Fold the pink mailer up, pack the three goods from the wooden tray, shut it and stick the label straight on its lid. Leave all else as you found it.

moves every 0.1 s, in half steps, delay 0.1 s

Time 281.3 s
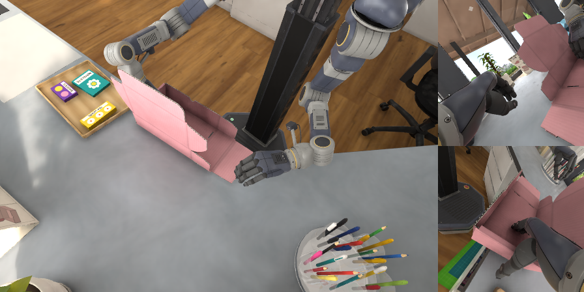C558 R465694402493599508583510446096t515487623i521606624m504607625r487607621l472604602e478657474 L533675333434575491574566514003t515462624i521444625m504444626r488443621l472441609e608675407

L466522498504536502500
Rt501503501m498504501 L467522499506536500500
L467524499506536500500
Rm498503501 L466524501504536499500
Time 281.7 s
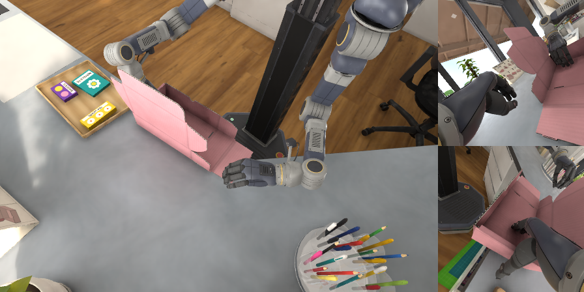C558 R464694402493599508583510446096t515486622i521606624m504608625r487607621l472604602e478657474 L526679334434574510574567497003t515462624i521444625m504444626r488443621l472441609e606675391

Rt500504501 L464524505504536499500
Rm498502502 L461524507504536499500
Rt499501500m498502502 L458526510504534499500
L455528516504534499500
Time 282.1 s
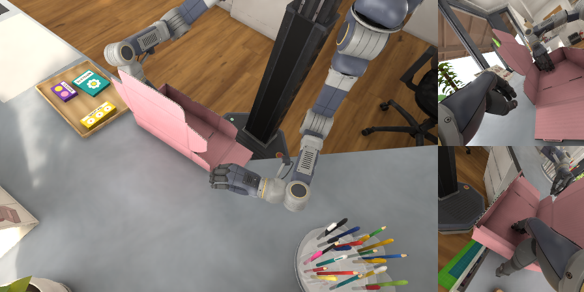C558 R465694401493599508583510446096t516490624i521606624m504608625r487607621l472604602e478657474 L518684335440574531571567479003t515462624i521444625m504444626r488443621l472441609e601671375

Rt499499500m499502501 L452528518504536499500
L458526521504534499500
L480514526502518499500
L504504531
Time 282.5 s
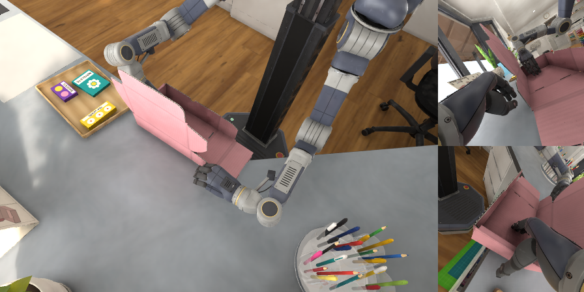C558 R465694401493599508583510446096t515488623i521606624m504608625r487607621l472604602e478657474 L509690341451573548564567463003t515462624i521444625m504444626r488443621l472441609e593665365

Rm498501502 L518500529
L522500526498496501500
Rt501500500m498500502 L522502526497494503500
L522500528497494503500
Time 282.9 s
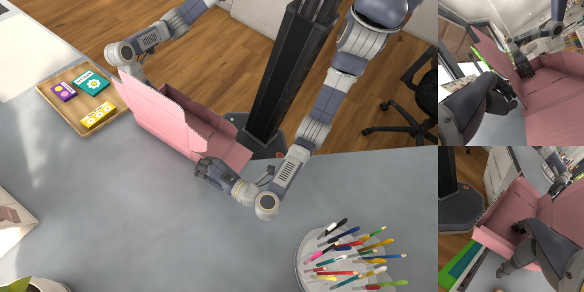C558 R465694401493599508583510446096t515488623i521606624m504608625r487607621l472604602e478657474 L512690347450573545565567464004t515462624i521444625m504444626r488443621l472441609e598670373

L518500532497492503500
L510500536495488504500
Rt500501500m499500501 L507500539495486504500
L506500540497486505500
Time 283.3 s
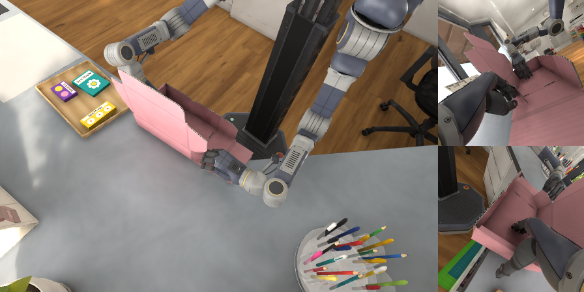C558 R465694401493599508583510446096t515488623i521606624m504607625r487607621l472604602e478657474 L515690354444573539566567467003t515462624i521444625m504444626r488443621l472441609e603674386

Rt500501500 L497502540495486507500
Rt500501500 L488502537494482505500
Rt500501500 L485502534495480504500
Rt500501500 L484502533495482504500
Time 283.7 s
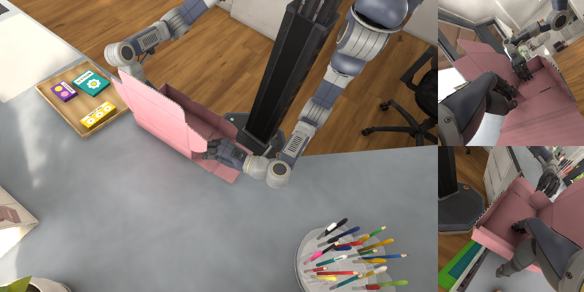C558 R465694401493599508583510446096t515489623i521606624m504607625r487607621l472604602e478657474 L514690363436572527568569474003t515462624i521444625m504444626r488443621l472441609e607675399

L481502527497484503500i500499501
Rt500499500m499500502 L479500521498486501500
Rt500498500 L477502520500486500500
L477502520500486500500i500500499
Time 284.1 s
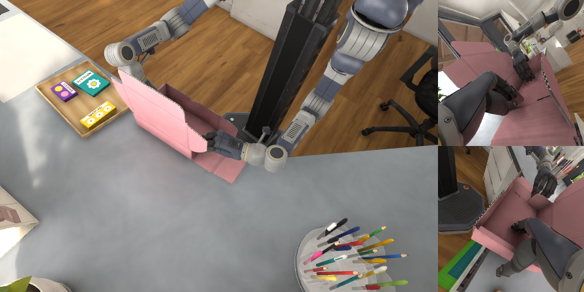C558 R465694401493599508583510446096t515489623i521606624m504607625r487607621l472604602e478657474 L509690367433572519569569480003t515462624i521443626m504445625r488443621l472441609e611675407

L471504518502484499500m499498500
L465502515500484497500
Rt500501500 L468502512499482498500
L474502510500484500500
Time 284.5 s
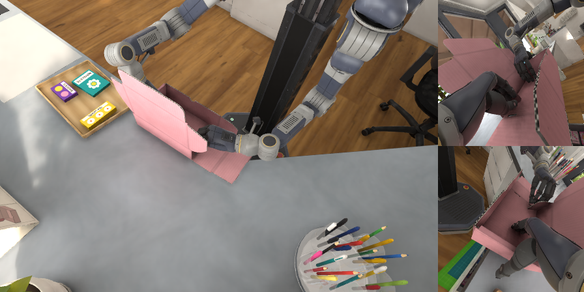C558 R465694401493599508583510446096t515487623i521606624m504607625r487607621l472604602e478657474 L502691371432573509572568490004t515462624i521443625m503443625r488444621l472441609e613674409

L487500506500490500500m501501500
Rm499499502
hold
Lr499498501
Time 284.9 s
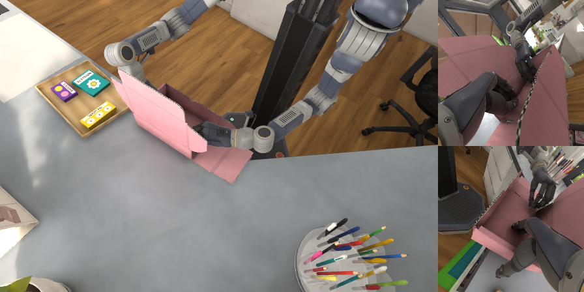C558 R465694401493599508583510446096t515488623i521606624m504607625r487607621l472604602e478657474 L500691372432573506573568493004t515462624i521443625m504444625r488444621l472441609e614674410

hold
Rm499499503
hold
hold
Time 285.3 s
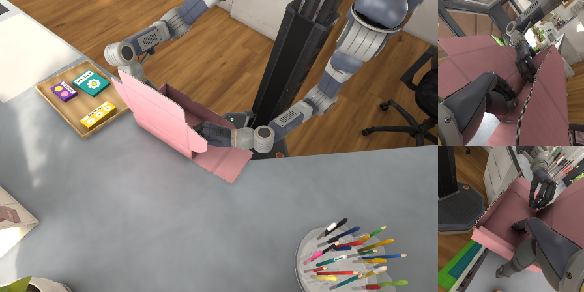C558 R465694401493599508583510446096t515488623i521606624m504606626r487607621l472604602e478657474 L500691372432573506573568493004t515462624i521443625m504444625r487443622l472441609e614674410

hold
hold
Lr500499500
Rm499499501
hold
hold
hold
Lr500499501
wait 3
Lr501500500
hold
Lr500500499
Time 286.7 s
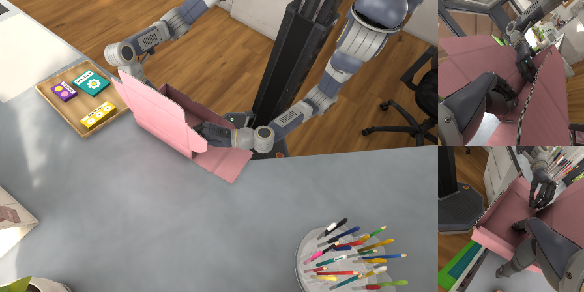C558 R465694401493599508583510446096t515488623i521606624m504606625r487607621l472604602e478657474 L500691372432573506573568493004t515462624i521443625m504444625r488443622l472441609e614674410

Rt500500499
L499502498
Rt500501500
Rt500500501
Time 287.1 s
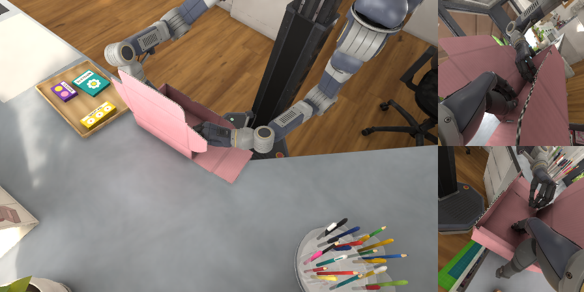C558 R465694401493599508583510446096t515488622i521606624m504606625r487607621l472604602e478657474 L500691372432573506573568493004t515462624i521443625m504444625r488443621l472441609e614674410

hold
Rm500499502 Lr500499501
Rm500499502
Rt500501500
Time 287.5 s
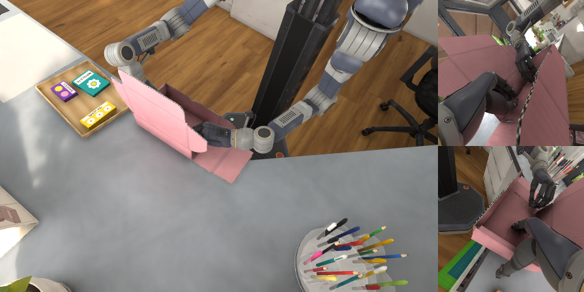C558 R465694401493599508583510446096t515488623i521606624m504607625r487607621l472604602e478657474 L500691372432573506573568493004t515462624i521443625m504444625r488443622l472441609e614674410

hold
Lr499500500
hold
L502500499
L523500490500506500500
Rt500499500 L551502476501514502500e501500502
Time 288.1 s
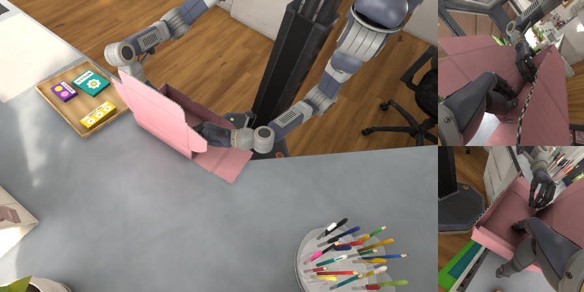C558 R465694401493599508583510446096t515488623i521606624m504607625r487607621l472604602e478657474 L502691371432573507572568492004t515462624i521443625m504444625r487443622l472441609e614674411

L565502474501518502500
L568502477500518503500
L571500478498512501500r501500500
Rm499499503 L572498482497506500500
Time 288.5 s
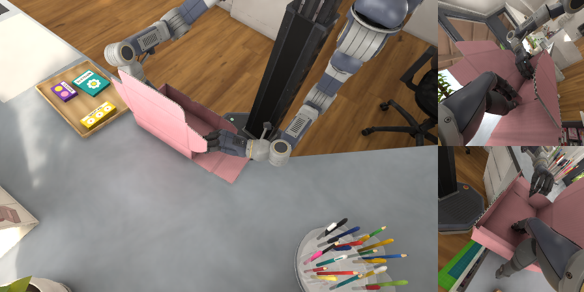C558 R465694401493599508583510446096t515487623i521606624m504607625r487607621l472604602e478657474 L517691366432572515570570483004t515462624i521443625m504444625r487443622l472441609e613674412

Rt500501501 L572496485496502498500
L569496487496500498500
L565496498494498500500
Rt500503501m499498502 L563494511494496500500
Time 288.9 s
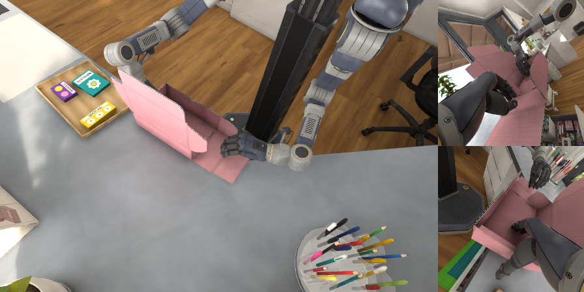C558 R465694401494600508583509446096t515486622i521606624m504608626r487607621l472604602e478657474 L534690364432572511570569481004t515462624i521443625m504444625r488443622l472441609e614672419

Rt500504501 L561492527493494498500
Rm499497501 L557490540493492498500
Rt500504501m499496501 L551494549494492500500
L543502552497492500500
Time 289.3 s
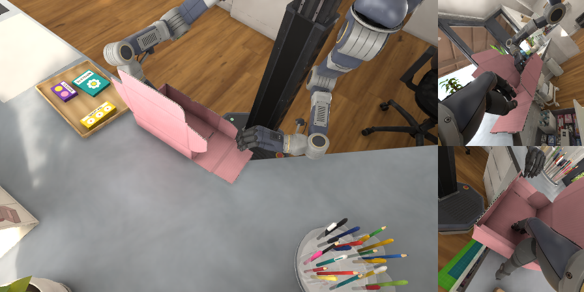C558 R464694402494599508583510445096t515486622i521606624m504609625r487607621l472604602e478657474 L546688373432573502572567482004t515462624i521443625m504444625r488443622l472441609e617666434

Rt501505502m499494502 L535504557497492500500e538448570
Rt501506502 L527502558496492501500e555440563
Rm499493502 L508502557497494500500
Rt500505502m499492502 L481504551500496500500e532458536
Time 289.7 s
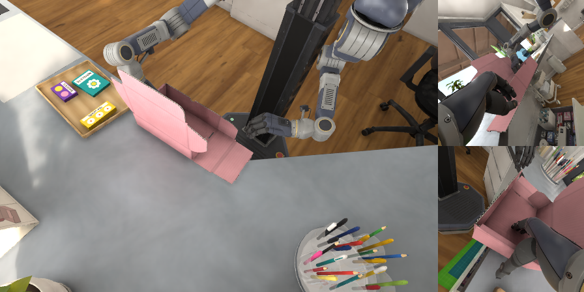C558 R465694402493599508583510446096t515487622i521606624m504610625r487607621l472604602e478656474 L550689385432573497573567484004t515462624i521443625m504444625r488443622l472441609e626654448

L460504546500498500500
Rm499490502 L449504542
Rt500502500m499491503 L456502520
Rt500501500m499491503 L469500492
